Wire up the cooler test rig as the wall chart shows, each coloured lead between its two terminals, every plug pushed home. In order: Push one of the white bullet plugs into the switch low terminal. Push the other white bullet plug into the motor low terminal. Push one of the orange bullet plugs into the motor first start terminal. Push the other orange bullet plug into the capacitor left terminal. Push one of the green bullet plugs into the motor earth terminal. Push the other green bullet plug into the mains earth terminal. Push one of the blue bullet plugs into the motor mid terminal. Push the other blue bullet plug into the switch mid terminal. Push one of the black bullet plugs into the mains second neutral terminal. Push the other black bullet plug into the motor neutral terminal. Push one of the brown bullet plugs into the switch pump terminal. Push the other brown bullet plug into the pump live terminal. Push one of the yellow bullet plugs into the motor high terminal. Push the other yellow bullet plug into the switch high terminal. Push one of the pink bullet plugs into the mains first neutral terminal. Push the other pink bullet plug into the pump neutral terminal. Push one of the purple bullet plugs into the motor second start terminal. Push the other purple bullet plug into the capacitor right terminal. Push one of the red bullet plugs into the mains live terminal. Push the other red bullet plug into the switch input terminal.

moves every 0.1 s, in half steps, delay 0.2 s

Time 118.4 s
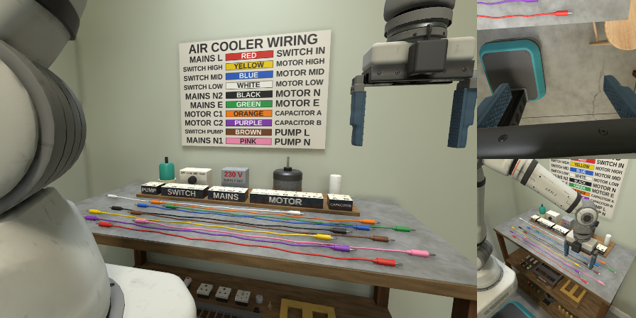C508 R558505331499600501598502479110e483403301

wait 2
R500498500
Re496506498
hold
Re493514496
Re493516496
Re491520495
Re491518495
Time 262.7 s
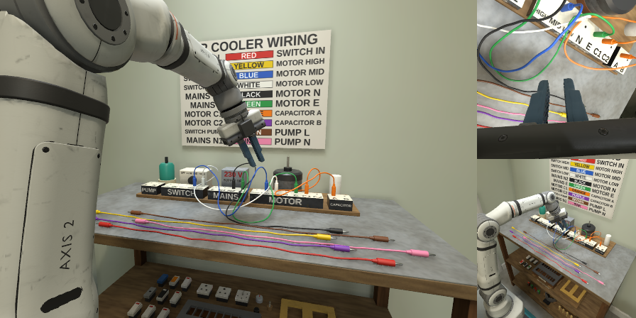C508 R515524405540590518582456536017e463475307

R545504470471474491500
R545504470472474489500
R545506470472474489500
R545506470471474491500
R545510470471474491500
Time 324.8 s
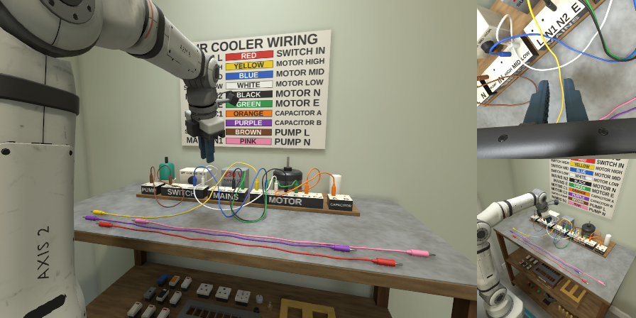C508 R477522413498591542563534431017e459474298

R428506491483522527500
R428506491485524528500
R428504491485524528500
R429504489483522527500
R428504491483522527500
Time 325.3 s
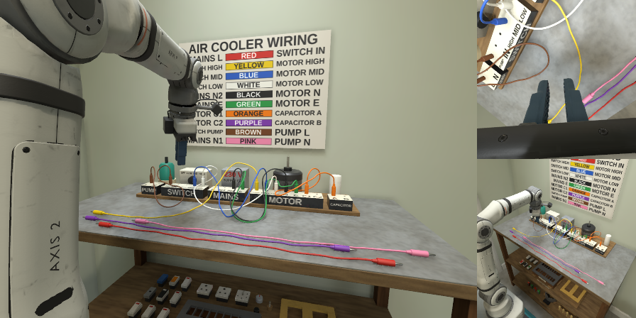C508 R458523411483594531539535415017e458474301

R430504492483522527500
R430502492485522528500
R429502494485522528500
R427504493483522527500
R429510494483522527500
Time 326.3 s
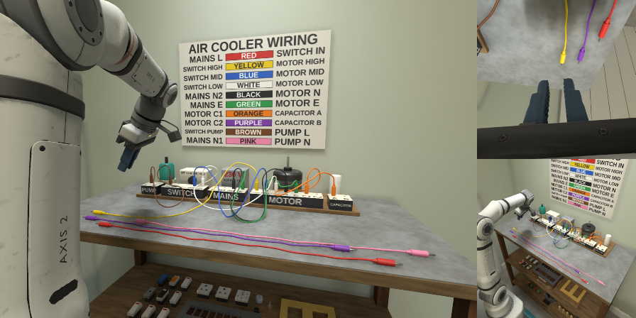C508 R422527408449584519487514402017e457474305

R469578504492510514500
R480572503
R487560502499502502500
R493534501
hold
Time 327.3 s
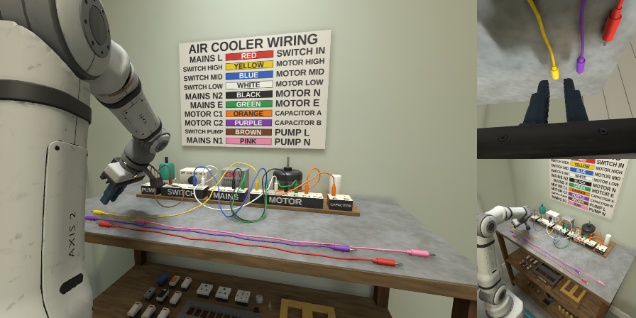C508 R410549408439577519473502404017e455475310

R465528511
R476524507
R484520505
R492514502
R498510499
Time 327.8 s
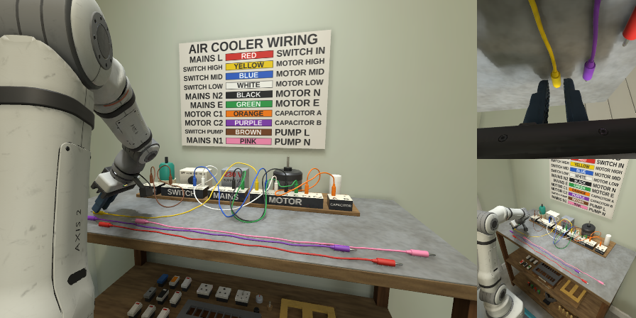C508 R402557411439577518473502404017e453477316

hold
hold
hold
R500500500500500500483
hold
hold
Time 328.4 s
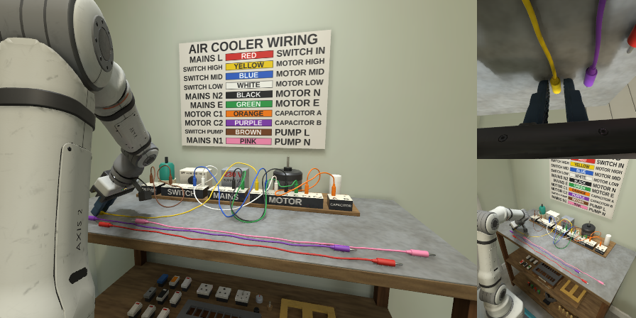C508 R401559411439577518473502404017e453477317

hold
hold
hold
R500472500503500499500
R500442500
R502416505511500497500
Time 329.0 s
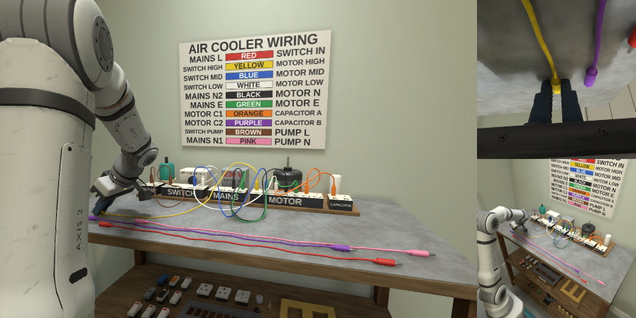C508 R401559411439577518473502404010e453477317

R506408514521500495500
R513404527530500491500
R522408539537500490500
R531416548539500491500
R541422551539500491500
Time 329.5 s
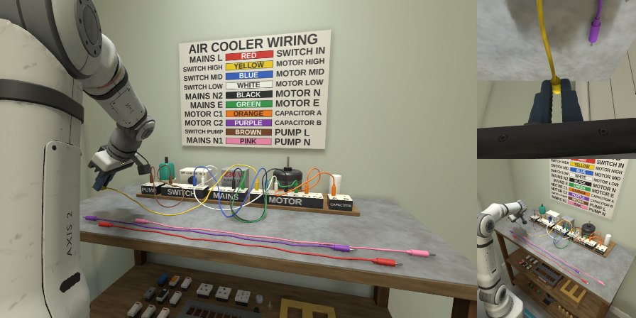C508 R403539414442576529473516405010e454475308

R547432552538502488500
R550446551538500488500
R553464549537500486500
R554482547534500482500
R550492542531500476500
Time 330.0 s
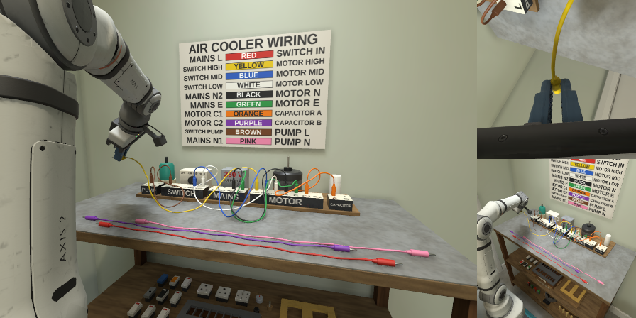C508 R413520426448567553477549416010e455474304

R547498539528498469500
R542500531521498466500
R538498527515496463500
R534498521509496462500
R532500517505496460500
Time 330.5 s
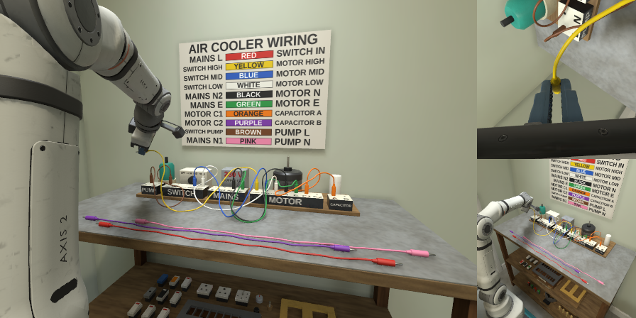C508 R425518437462561569492572431010e456474305

R531500514503496461500
R531498514500496462500
R534500513496498461500
R534498513492500460500
R534498513491500461500
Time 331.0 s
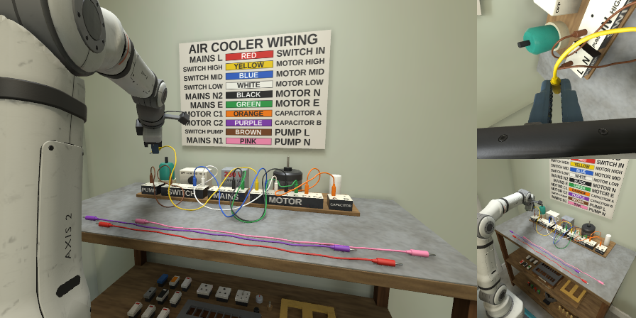C508 R434518441481568571521573435010e455475308

R532500512489500460500
R532500512489500460500
R531500514489500460500
R531498514490496463500
R529498513490494463500
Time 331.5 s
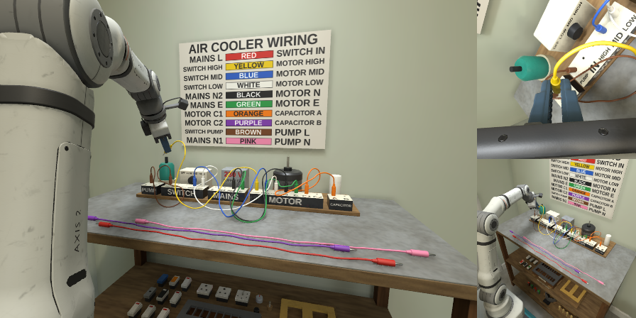C508 R442518444506576565544556430010e453477316

R528500515491492461500
R524500515491492461500
R522500514493490462500
R520500513493490462500
R518502514493488462500
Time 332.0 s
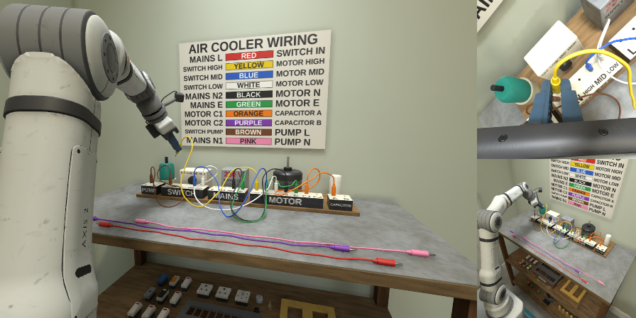C508 R449518448529575559563531429010e451479323

R514510512495486463500
R511536508498482470500
R508564506499480477500
R505580503499484486500
R502582501
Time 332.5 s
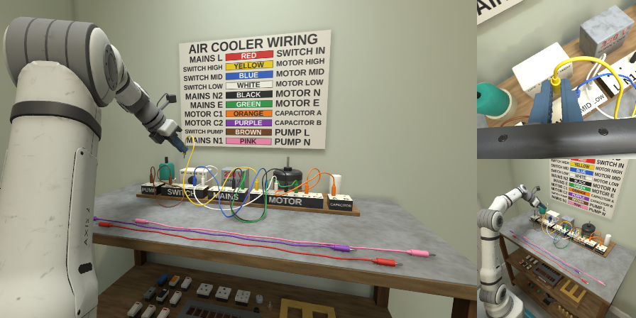C508 R454521451544566560577505437010e449481326

R501570498500498500500
R500556500
R501530498
hold
hold
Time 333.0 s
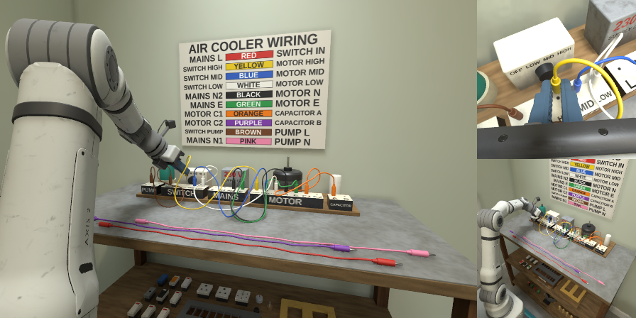C508 R454540452544564563582500443010e449481327

hold
hold
hold
hold
R498500499
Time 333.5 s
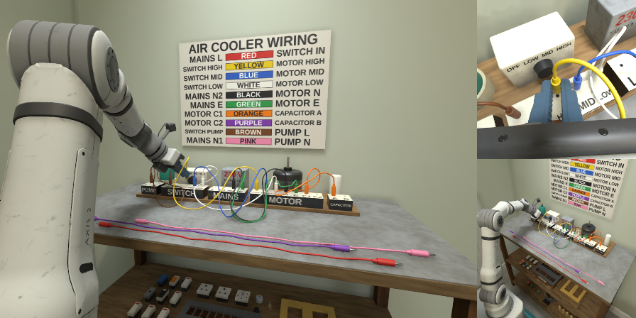C508 R455541452544564563582500443010e449481328

R498504499
R497508501
R499510502
R500512500
R500510500
R500510500
R500512500
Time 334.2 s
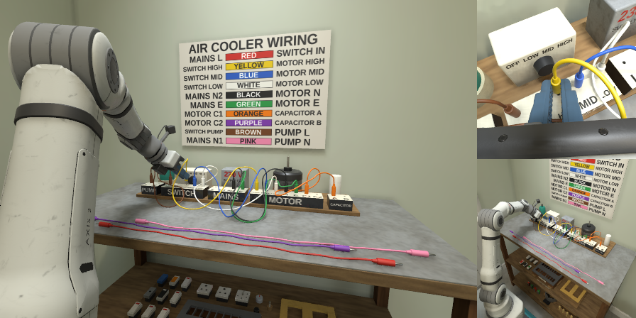C508 R454544452544564563582500443010e448481328

R500514500
R500516500
R500516500
R499518502
R499522502
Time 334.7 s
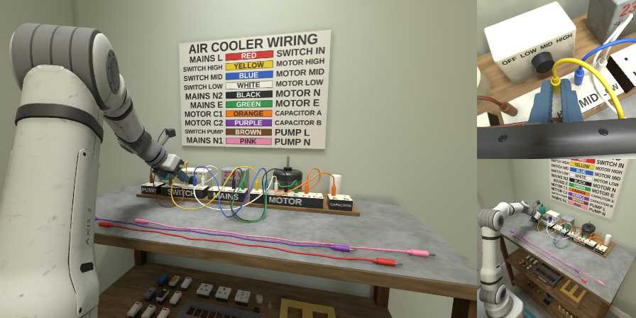C508 R454546452544563563582500443010e448482329

R499524502
R499522502
R499526502
R499502502500500500500
R499502502496500503500
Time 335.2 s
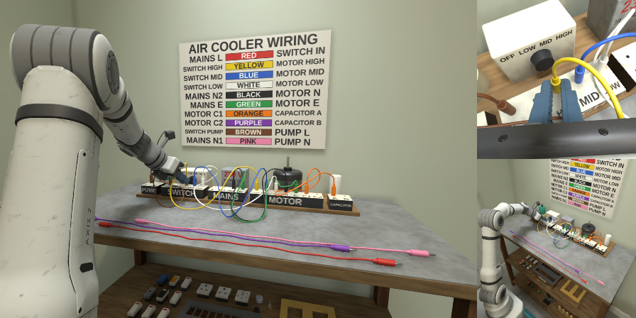C508 R454547452545562564582500443010e448482329

hold
hold
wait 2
R499500502499498502500
R499498502
hold
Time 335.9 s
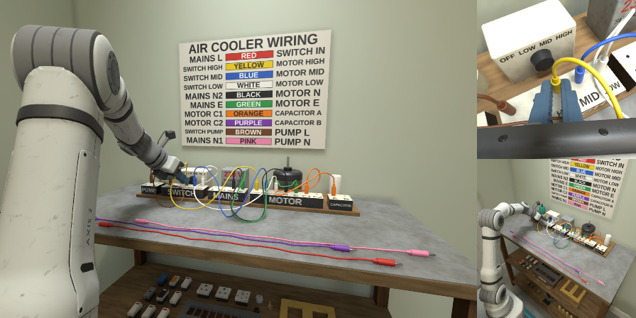C508 R454547452544563563582500442010e448482329

R499498502500500500500
hold
hold
R499498502502500501515
R499498502502500501507
hold
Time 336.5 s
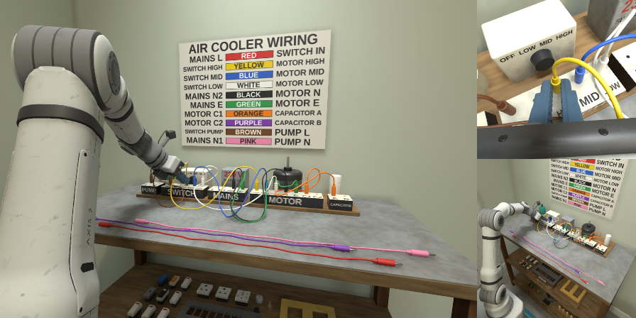C508 R454547452544564563582500443010e448482329

hold
R499496497
R493486487
R484470475
R476452465
R470438459498500499500
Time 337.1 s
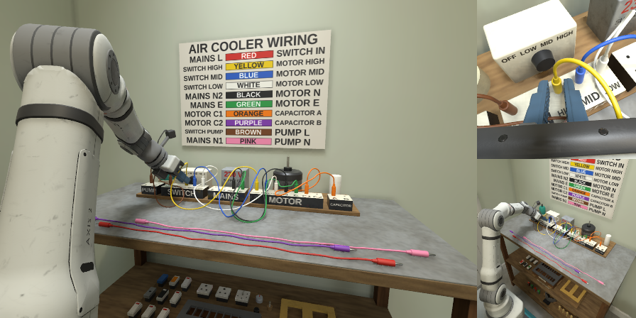C508 R454546451544564563582501443017e448481328

R467424455496496498500
R473414456492494498500
R502420449485488494500
R534436444479482493500
R560462442475478491500
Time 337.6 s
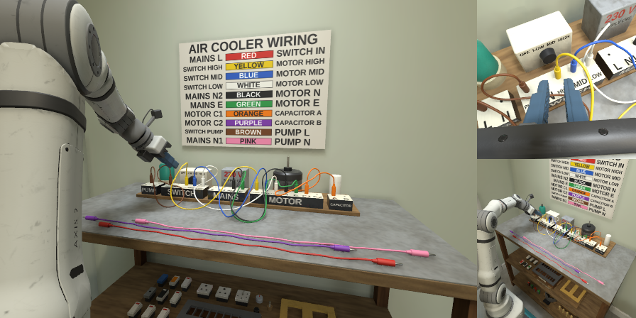C508 R447529441543565563583498445017e449477317

R570484449473476490500
R574502455472476489500
R574504455472476489500
R575506454472476489500
R576506454472476489500
